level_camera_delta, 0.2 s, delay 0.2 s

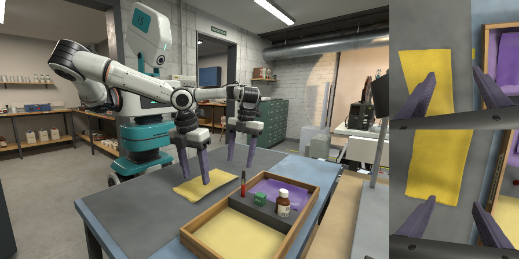R 2 275 566, 15 98 10, 76 -5 -65, 71. L 174 275 702, -12 99 -3, 76 7 -65, 71. Base. Camera 364, 0 20 98, 100 1 0

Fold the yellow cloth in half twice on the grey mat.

R493501518501530494500 L487501494498530498500 B500500500
